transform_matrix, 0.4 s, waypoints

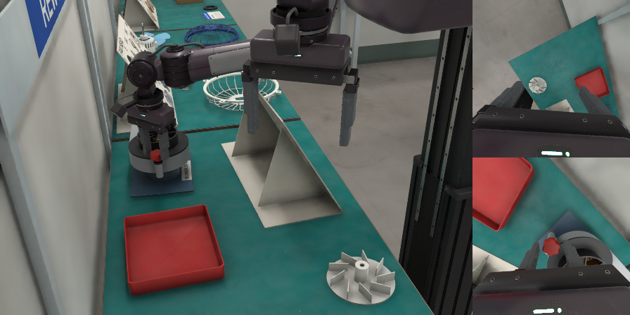R 494 -311 906, -1 0 -100, 65 -76 0, 46. L 344 237 1208, 0 0 -100, 82 -57 0, 110. Base. Camera 562 795 1514, -20 -84 -50, -97 26 -4
right matrix: 0.759 0.651 -0.005 0.494 0.651 -0.759 0.002 -0.311 -0.003 -0.005 -1.000 0.906; gripper: 0.046
left matrix: 0.573 0.819 0.000 0.344 0.819 -0.573 0.000 0.237 0.000 0.001 -1.000 1.208; gripper: 0.110
base: 0.000 0.000 0.000

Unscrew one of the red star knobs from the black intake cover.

right matrix: 0.987 -0.159 -0.006 0.494 -0.159 -0.987 0.000 -0.312 -0.006 0.001 -1.000 0.907
left matrix: 0.573 0.820 0.003 0.344 0.820 -0.573 0.001 0.237 0.003 0.002 -1.000 1.208
base: 0.000 -0.001 0.001
